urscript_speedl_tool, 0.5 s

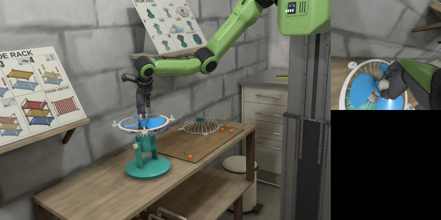R -123 358 1207, 0 99 -16, -17 16 97, 27, tips 12 25 125, 25 67 126, 6 68 126, -10 40 66. Base. Camera 613, -2 27 96, 100 7 0

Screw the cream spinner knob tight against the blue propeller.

speedl(in_tool([0.001, -0.001, 0.001, 0.01, -0.01, 0.18]), a=5)
rq_move(229)
set_thumb([0.007, 0.041, -0.017])
set_index([-0.005, -0.027, -0.007])
set_middle([-0.002, -0.028, -0.011])
set_ring([0.000, 0.000, -0.009])
set_base([0.000, 0.000, 0.000])
